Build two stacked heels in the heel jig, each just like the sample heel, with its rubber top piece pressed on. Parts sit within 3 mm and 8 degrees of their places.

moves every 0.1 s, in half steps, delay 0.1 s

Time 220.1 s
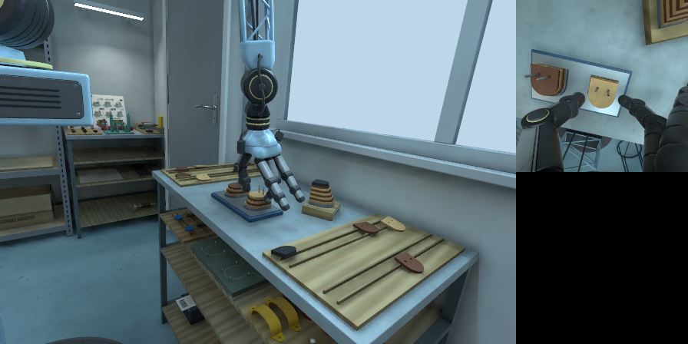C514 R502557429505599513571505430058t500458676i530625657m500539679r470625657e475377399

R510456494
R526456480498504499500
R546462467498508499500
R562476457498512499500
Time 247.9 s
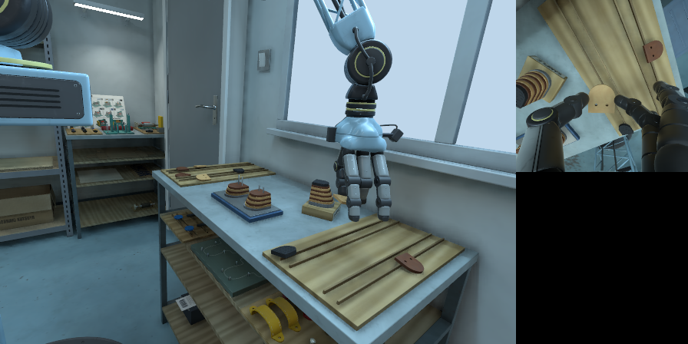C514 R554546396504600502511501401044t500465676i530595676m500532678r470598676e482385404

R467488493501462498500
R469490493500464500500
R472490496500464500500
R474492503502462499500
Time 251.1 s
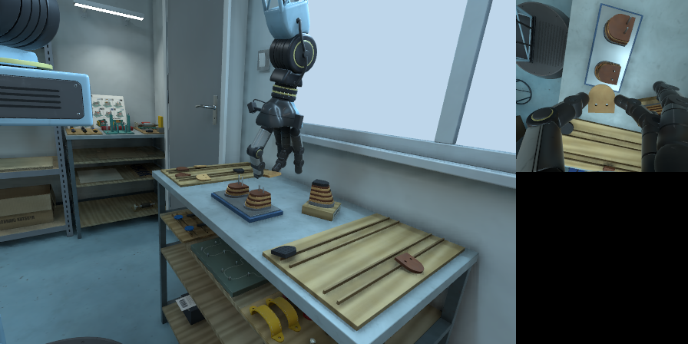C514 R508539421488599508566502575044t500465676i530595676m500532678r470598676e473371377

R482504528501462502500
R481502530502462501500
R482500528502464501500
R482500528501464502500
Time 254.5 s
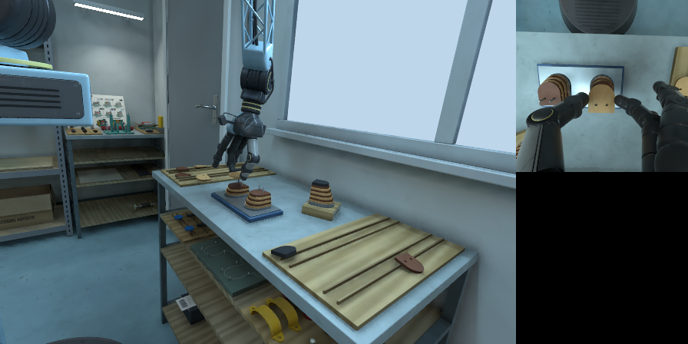C514 R488550453486598488443501582044t500465676i530595676m500532678r470598676e483385400

R500502500
R498504499
hold
R500502500
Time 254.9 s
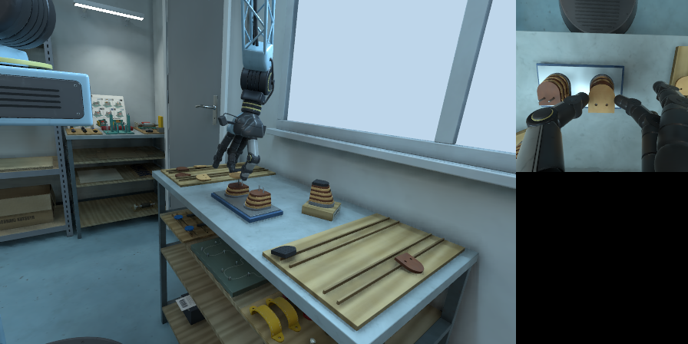C514 R488551453486598488443501582044t500465676i530595676m500532678r470598676e483386400

R500504500
R502504501
R500504500
R500506500
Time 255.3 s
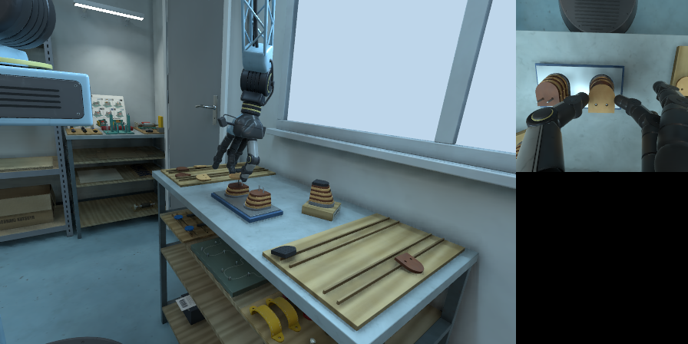C514 R488552453486598488443501582044t500465676i530595676m500532678r470598676e484386401

R498510499
R500510500
R500508500
R500508500
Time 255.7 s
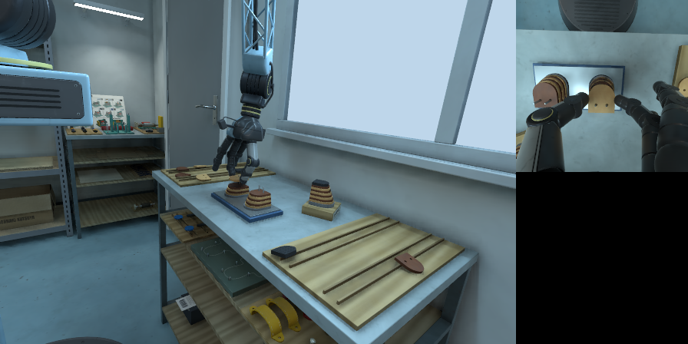C514 R488554453485598488443501582044t500465676i530595676m500532678r470598676e484387401

R500508500
R500508500
R500508500
R500508500
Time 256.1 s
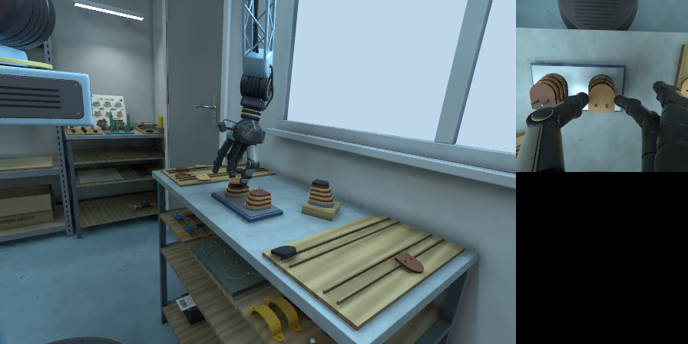C514 R488555453486598488443501582044t500465676i530595676m500532678r470598676e485389402

R500508500
R498508499
R498506501
R500504500
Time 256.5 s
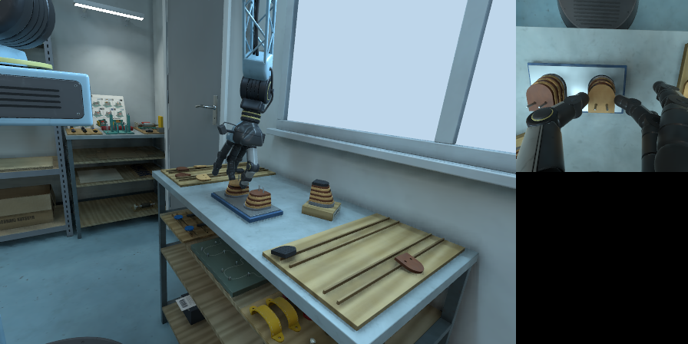C514 R488557453485598488443501582044t500465676i530595676m500532678r470598676e486390403

hold
R500500500
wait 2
Rt500504499m500495499
Rt500501500m500500501
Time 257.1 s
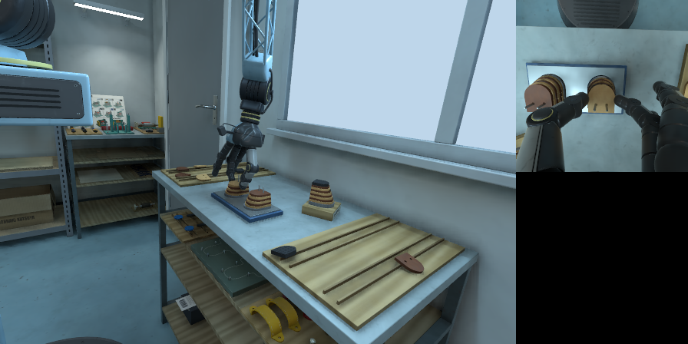C514 R487558453486598488443501582043t500465676i530595676m500532678r470598676e486390404

Rt500499500m500501500
Rt500499500
Rt500499500m500501499
Rt500498500
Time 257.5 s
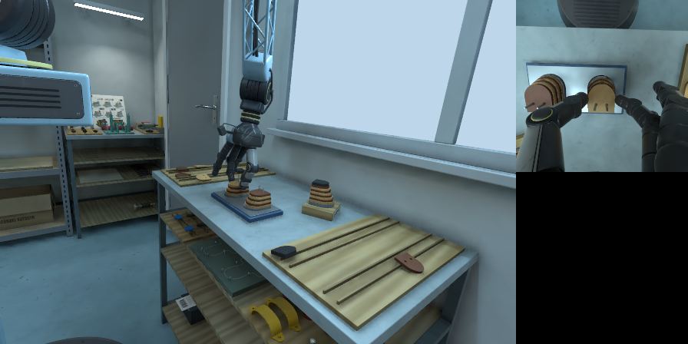C514 R487558453486598488443501582047t500464676i530595676m500533678r470598676e486390404

Rt500495500i500502499m500505500r500502499
Rt500494500i500515492m500505500r500514492
Rt500496500i500517491m500505500r500516490
Ri500516490r500516490
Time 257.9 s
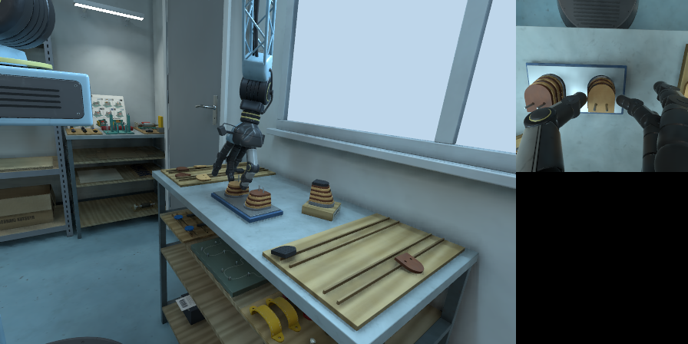C514 R487558453486598488443501582053t500460676i530599674m500537678r470601674e486390404

Ri500515489r500513490
Ri500513490r500511491
Rr500505495
Ri500505496r500508493
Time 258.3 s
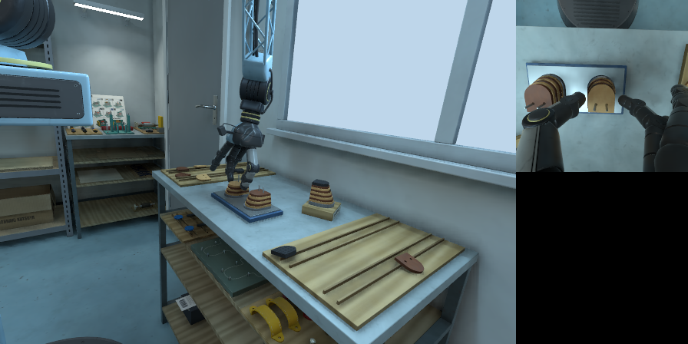C514 R487558453486598488443501582058t500459676i530619661m500539678r470618663e486390404

Rr500508493
Rr500505496
Rr500503497
R500494500
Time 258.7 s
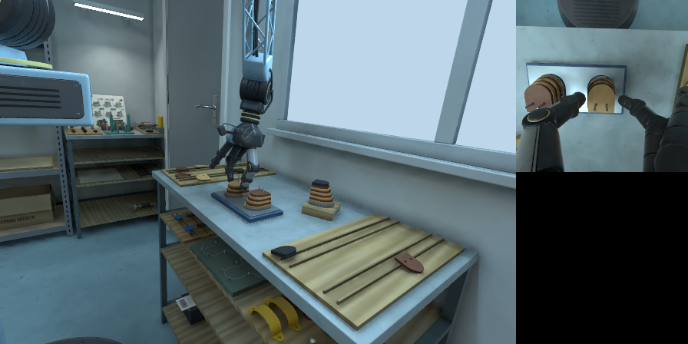C514 R487558453486598488443501582058t500459676i530624657m500539678r470624658e486390404

R500486500r500501499
R498472501500502500500e492484483
R495454505500504500500e486472477
R484450512501508498500
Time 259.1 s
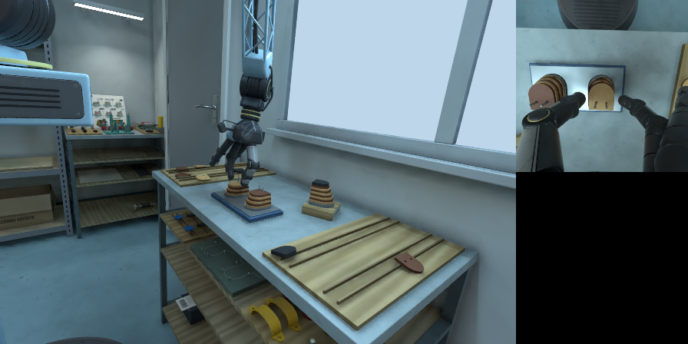C514 R487555453486598489443501582058t500459676i530624657m500539678r470625657e485388402

R466458524501518496500
R453474537501526496500
R446486545503530497500
R443492549504532495500
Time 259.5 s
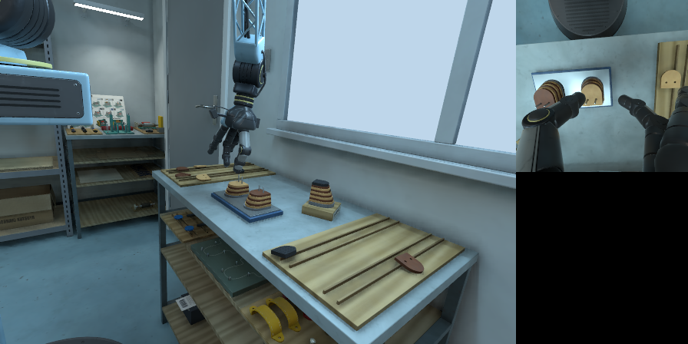C514 R481546459487599491454502589058t500459676i530624657m500540678r470625657e477380403

R442492552504532495500
R439494554504532495500
R439500554502532494500
R438504553502532494500
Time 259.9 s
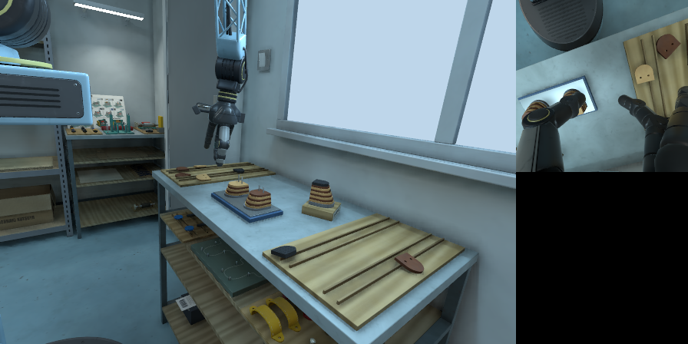C514 R468544470489599496478501597058t500459676i530624657m500540678r470625657e467376414

R434508550502532494500
R433510546502532494500e452500553
R434512550500532494500e461506550
R436512551500530494500e461510551
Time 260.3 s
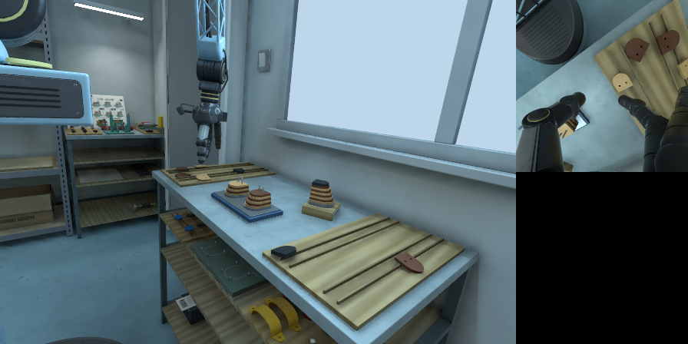C514 R454546481493600499503501600058t500459676i530624657m500540678r470625657e456375427

R434512552502530494500e452508555
R436516551502526494500e442510559
R443526549502520494500e443518563
R455538542501514496500e454526562
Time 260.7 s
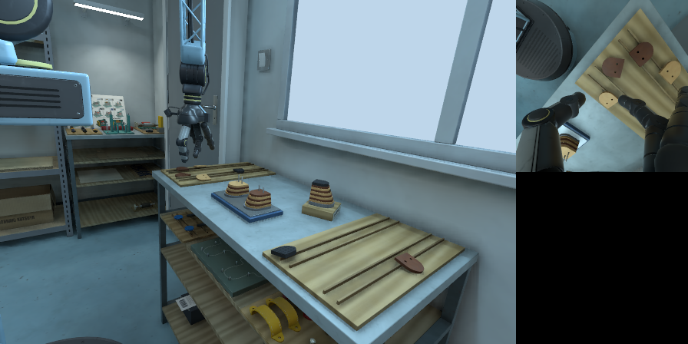C514 R440549492498600500526501597058t500459676i530624657m500540678r470625657e445377440

R469546529501508498500
R483544518501504498500
R492532508
R498516501
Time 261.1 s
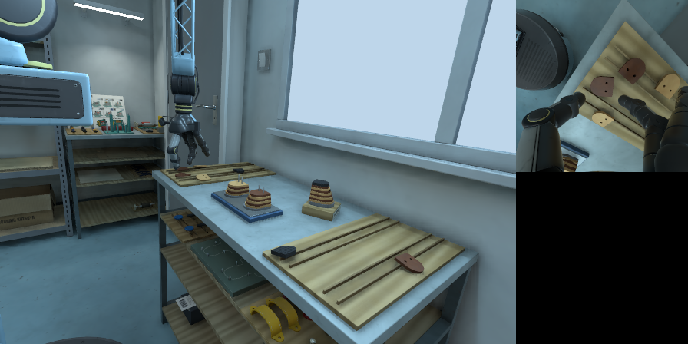C514 R433558499500600500533500594058t500459676i530624657m500540678r470625657e438384452

hold
hold
hold
R499506502t500501500m500499500
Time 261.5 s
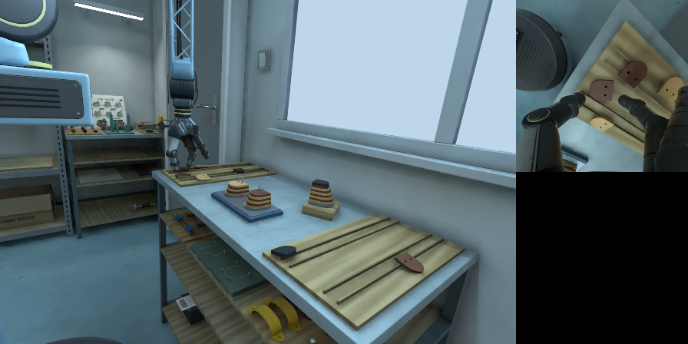C514 R432561500500600500533500594058t500459676i530624657m500540678r470625657e437385454

R497510503t500505500m500496500
R497514503t500508500m500492500
R497514503500502500500t500505500m500490500
R498512501t500506500m500495500
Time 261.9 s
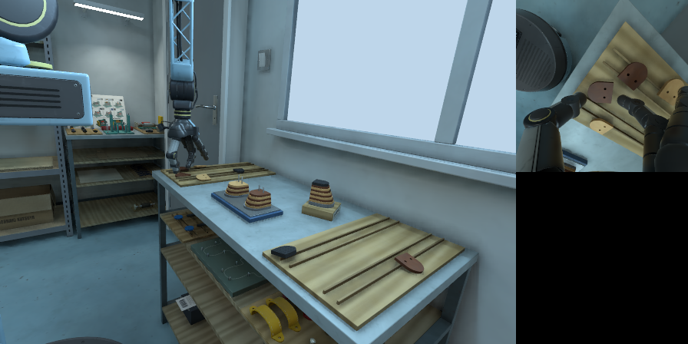C514 R432562500500600500533500594051t500462676i530624657m500536678r470625657e436387455

R496510501t500505500m500496500
Rt500504499i500499501m500497499r500499501
R500502500t500501500i500500499m500499500r500499500
Rt500502500i500500499m500499500
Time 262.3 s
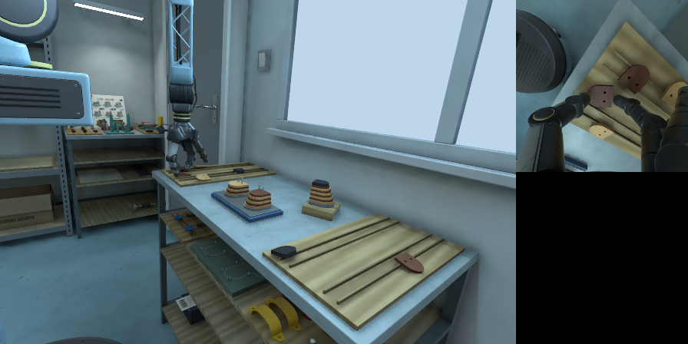C514 R431565501500600500534500594039t500468676i530624657m500530678r470625657e436388457

Rt500504499i500498502m500495499r500497502
Rt500501500i500501499m500500501r500501499
Rm500500501
R501502498i500501499m500502501r500502499
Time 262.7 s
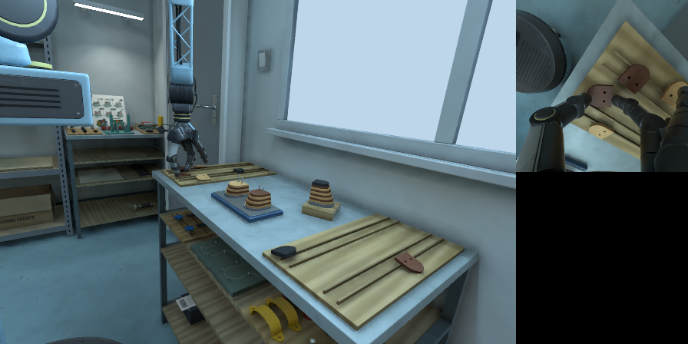C514 R431565501500600500534500594034t500470675i530623658m500527678r470623658e436389457

hold
R502502501
R500502500
R500504500
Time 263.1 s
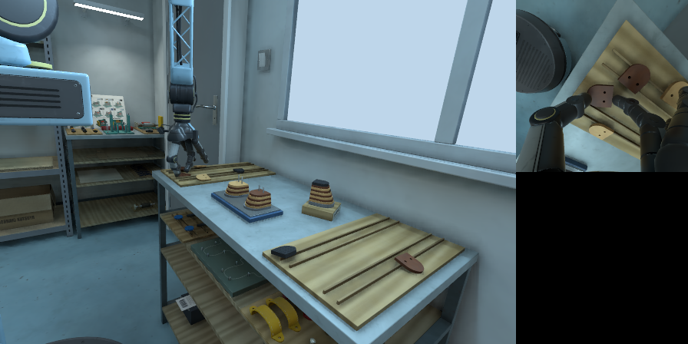C514 R431565501500600500534500594036t500470676i530625657m500528678r470625657e436389457

hold
R500502500
hold
R500500500
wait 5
Rt500499500
Rt500497501m500502500
Rt500496501
hold
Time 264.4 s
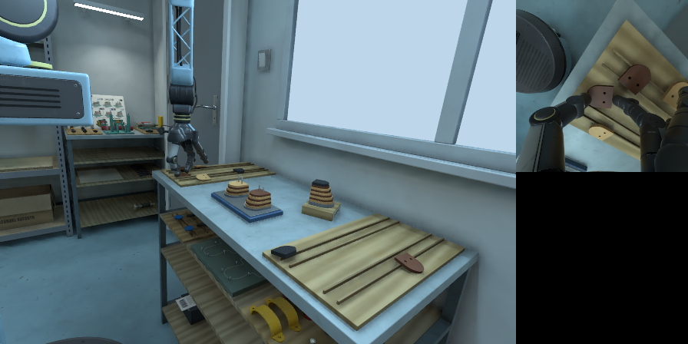C514 R431566501500600500534500594036t500469676i530625657m500529678r470625657e436389458

Rt500496500
hold
hold
hold
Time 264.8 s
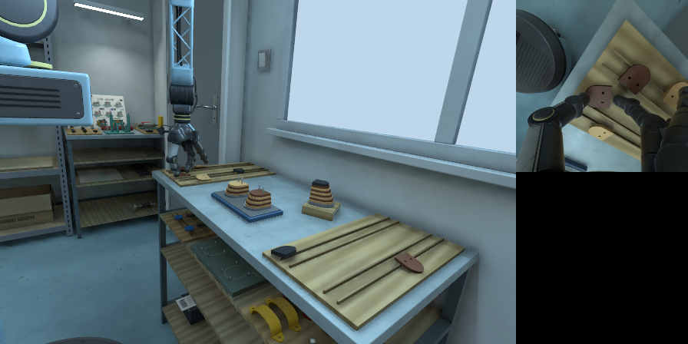C514 R431566501500600500534500594041t500466676i530625657m500530678r470625657e436389458

hold
R501502498
Rt500500499
R498504499t500501500
R500500500
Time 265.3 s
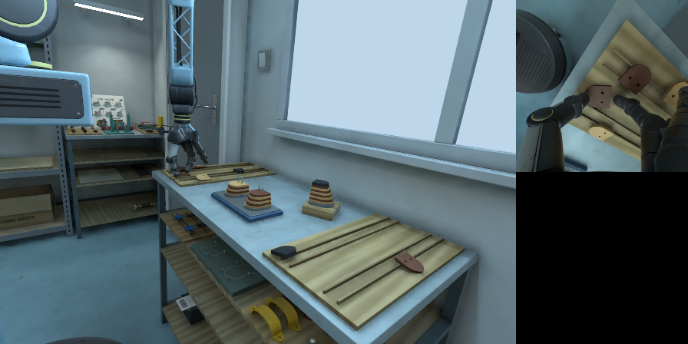C514 R431566501500600500534500594041t500466676i530625657m500530678r470625657e436389458

hold
hold
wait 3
Rt500503500m500496500
Rt500505500m500494500
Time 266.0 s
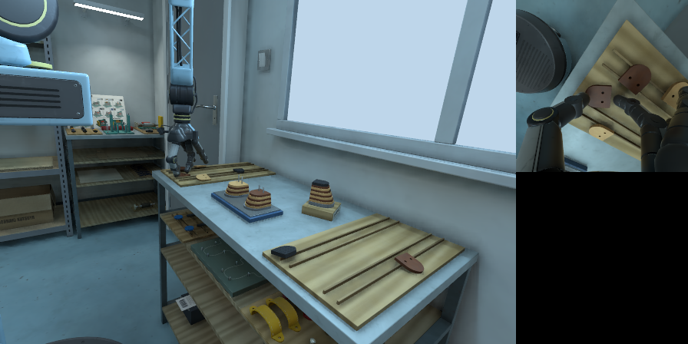C514 R431566501500600500534500594041t500466676i530625657m500530678r470625657e436389458

hold
Rt500505500m500494500
Rt500504500m500494500
Rt500504500m500494500
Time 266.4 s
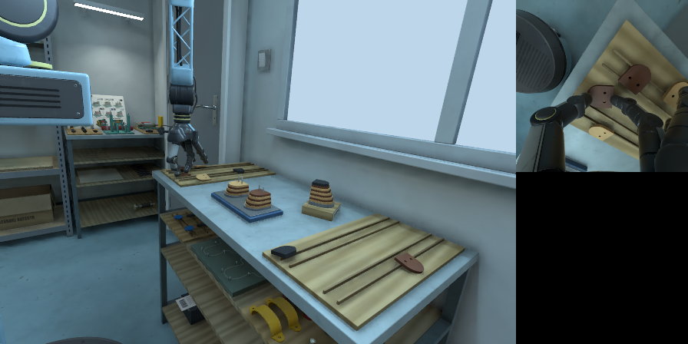C514 R431566501500600500534500594030t500471676i530625657m500524678r470625657e436389458

Rt500501500m500494499
Rt500499500m500494499
Rt500501500m500497499
Rt500505499i500497503m500493498r500498502
Rt500507498i500493506m500492497r500494505
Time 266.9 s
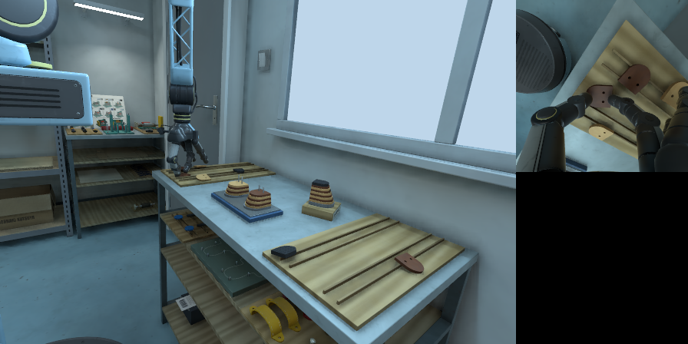C514 R431566501500600500534500594027t500471676i530625657m500521678r470625657e436389458

Ri500493506r500492507
Ri500492506r500492506
Ri500492506r500492506
Ri500492506r500493505
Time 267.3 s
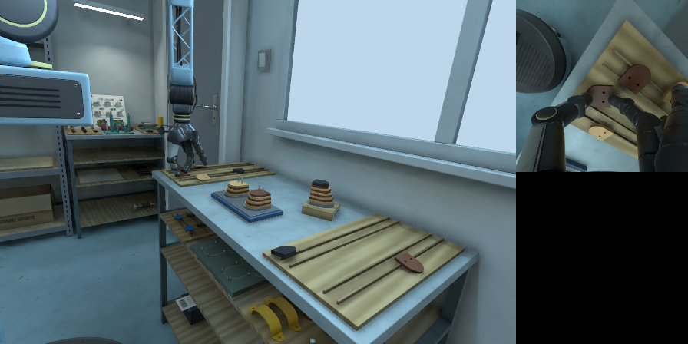C514 R431566501500600500534500594026t500471676i530616664m500521678r470616664e436389458

Ri500492505r500492505
Ri500492505r500493505
hold
R500498500i500493504r500495503
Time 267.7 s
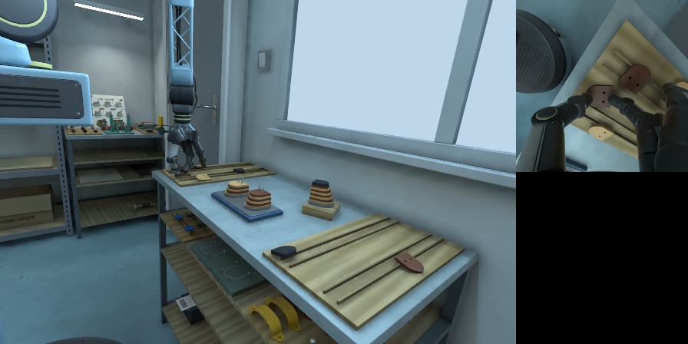C514 R431566501500600500534500594026t500471676i530607670m500521678r470608670e436389458

R498492499r500499500
R500486500
R502482501i500498501r500499500
R502484501r500496502
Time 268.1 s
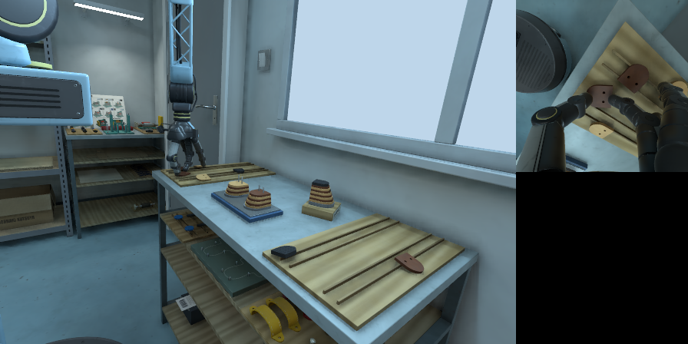C514 R431564501500600500534500594026t500471676i530601673m500521678r470605671e436388457

hold
hold
hold
hold
hold
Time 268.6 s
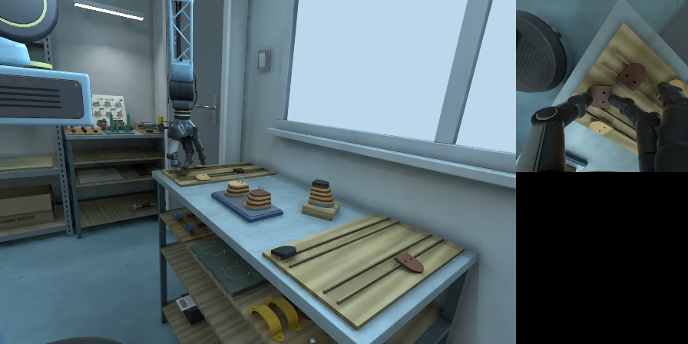C514 R431562501500600500534500594026t500471676i530600674m500521678r470601673e436387455

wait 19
R501496498
R501490498
R502482499
R507476498
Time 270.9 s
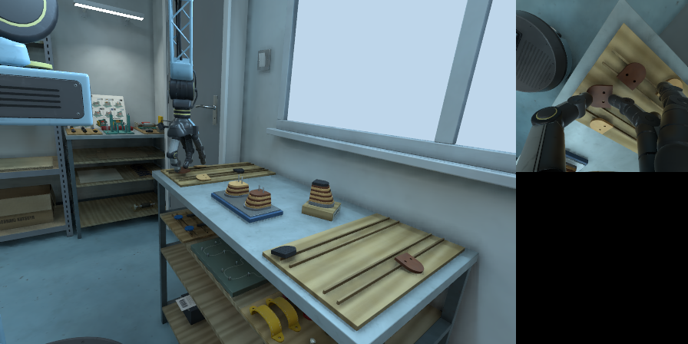C514 R431561501500600500534500594026t500471676i530600674m500521678r470601673e436386455

R517474490501504502500
R526474482501510502500
R536476475500514500500
R542476468500516500500
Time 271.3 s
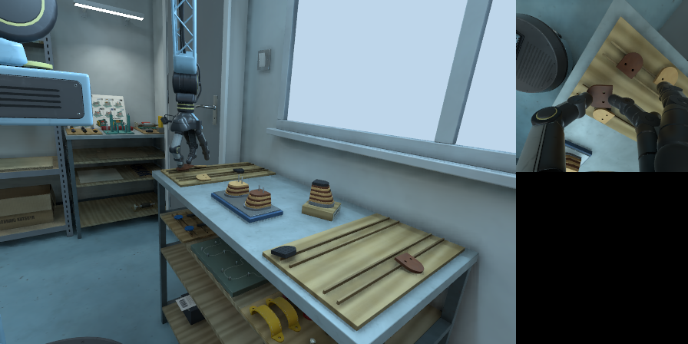C514 R436555498499600501538499592026t500471676i530600674m500521678r470601673e439382449

R543476464499518502500
R545476465499518502500
R545478465500518500500
R545478465500518500500
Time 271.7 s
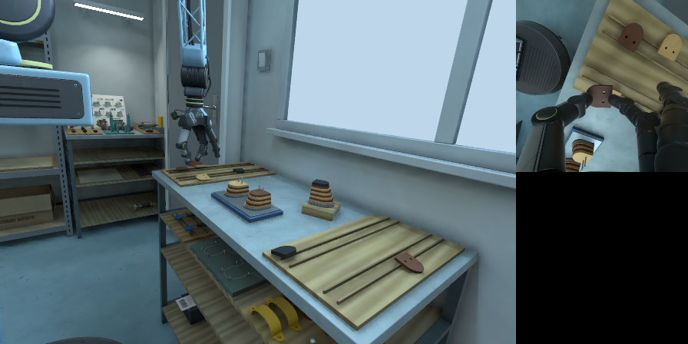C514 R445550490499600501550500586026t500471676i530600674m500521678r470601673e443377441

R545478465500518500500
R546484463499516502500
R546488461500514500500
R549490459500514500500
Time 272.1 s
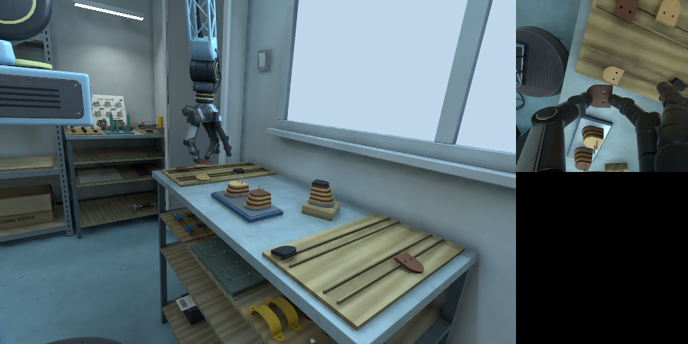C514 R455546482499600502561500579026t500471676i530600674m500521678r470601673e447373433

R549492459500512500500
R550496460500510500500
R549496459500512500500
R545496458500512500500e527496462
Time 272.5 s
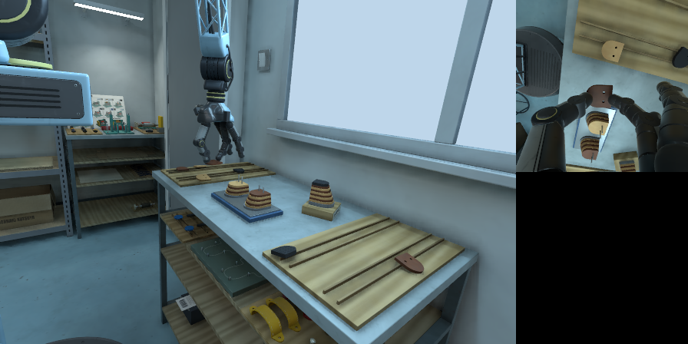C514 R466545474499600502568499573026t500471676i530600674m500521678r470601673e452371425

R542494460500512500500e527496462
R544494460500510500500e522496467
R544492460500510500500e518494466
R545492458500512500500e516494463
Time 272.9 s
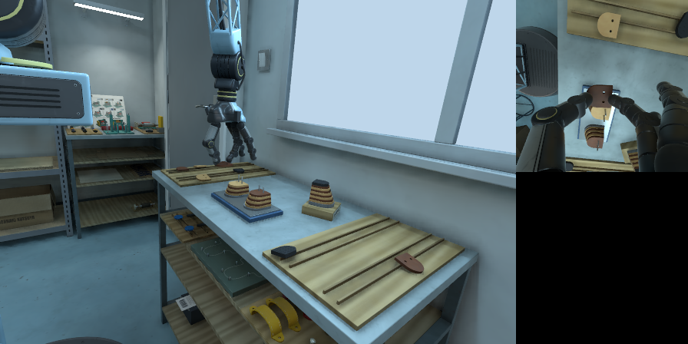C514 R476543465499600503574499567026t500471676i530600674m500521678r470601673e457370417

R547492459500512500500e518496466
R543496464500512500500e517498469
R537504471500510500500e516504480
R529510477500506500500e517508490
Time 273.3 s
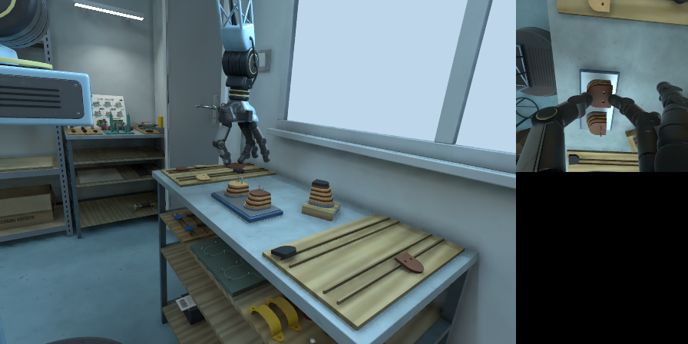C514 R485542456499600503580499560026t500471676i530600674m500521678r470601673e461369410

R516518486500504500500e516510500
R507522491e512512510
R503518497e507510512
R501512498e504508509
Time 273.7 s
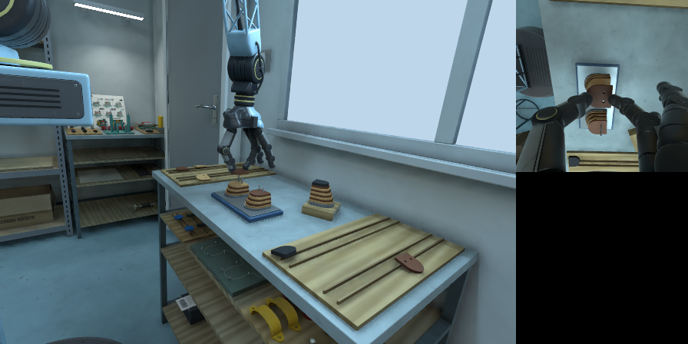C514 R489546454499600503581499558026t500471676i530600674m500521678r470601673e465372409

Re503504505
hold
R499500502
hold
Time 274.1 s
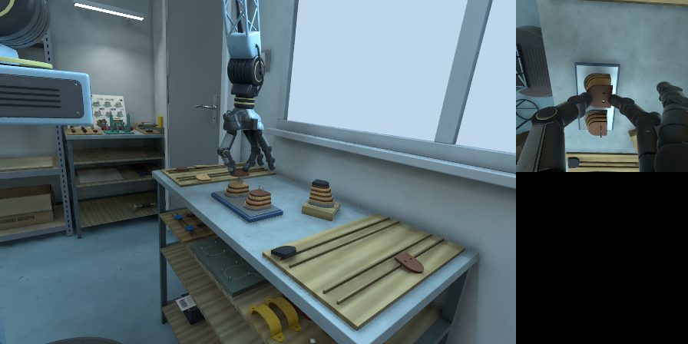C514 R489547453499600503581499558026t500471676i530600674m500521678r470601673e466373410

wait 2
R500500500
hold
R499502502
R499502502
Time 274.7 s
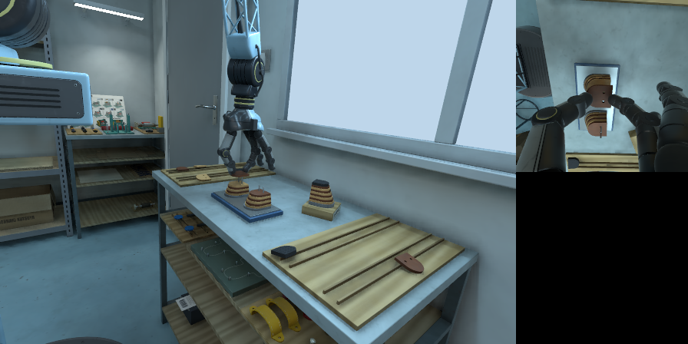C514 R489548454499600503581499558026t500471676i530600674m500521678r470601673e466373410

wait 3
R501500498
hold
hold
R500502500
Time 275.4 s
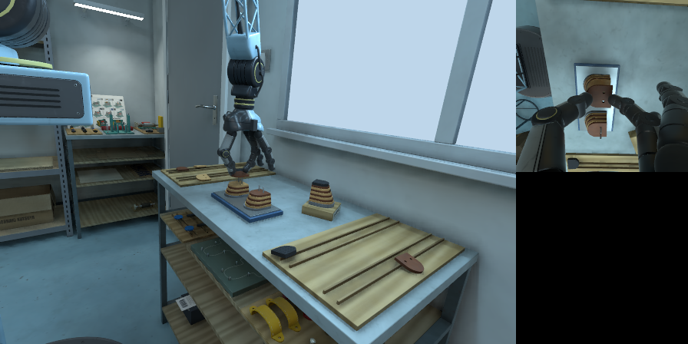C514 R489548454499600503581499558026t500471676i530600674m500521678r470601673e466373411

R500504500
R500504500
hold
R499504498
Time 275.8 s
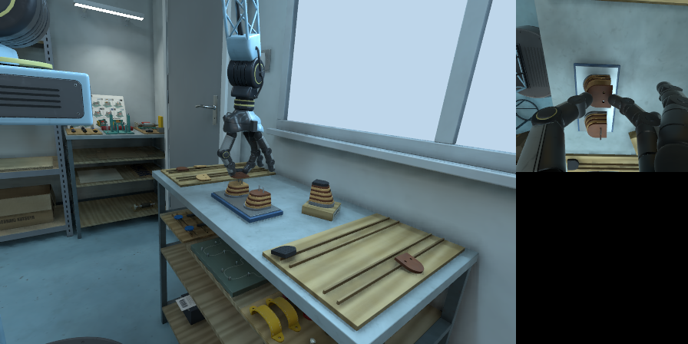C514 R489549454499600503581499558026t500471676i530600674m500521678r470601673e466374411

hold
R498504499
R500506500
R500508500
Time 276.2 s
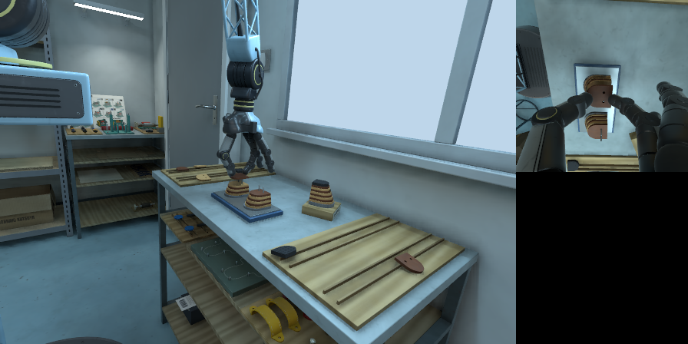C514 R488550454499600503581499558026t500472676i530600674m500521678r470601673e466374412

R500508500
R501508498
R500510500
R500510500
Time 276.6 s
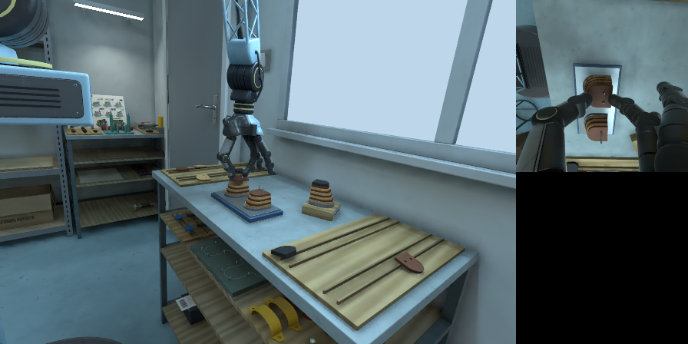C514 R488552454499600503581499558026t500472676i530600674m500521678r470601673e467375413

R500510500
R500508500
R500506500
R499504502
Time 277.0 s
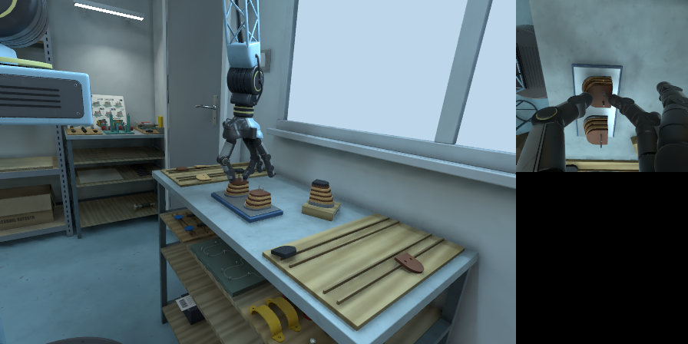C514 R489554454499600503581499558026t500472676i530600674m500521678r470601673e468377414

hold
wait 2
Rt500505499i500502499m500493498r500501499
Rt500502499i500511493m500499498r500510494
Rt500498500i500516490m500506500r500516490
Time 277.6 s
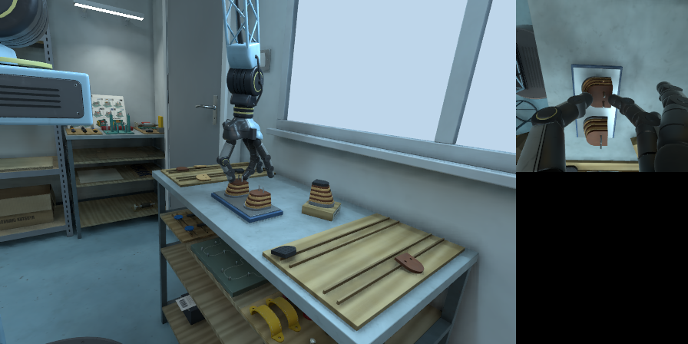C514 R488554454499600503581499558026t500472676i530601674m500521678r470601673e468377415

Rt500497500i500516489m500508500r500516489
Rt500496500i500514490m500508500r500515489
Ri500510492
Rt500499500m500502500
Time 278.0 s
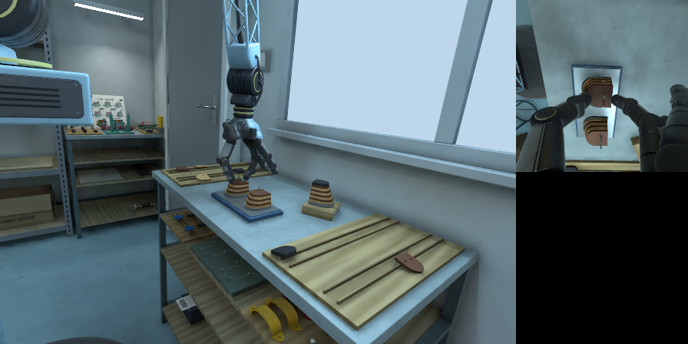C514 R488554454499600503581499558035t500470676i530618662m500528678r470619662e468377415

hold
Ri500503497r500501499
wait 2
R498494501t500496500m500503500
R495484503t500493500m500507500r500502498
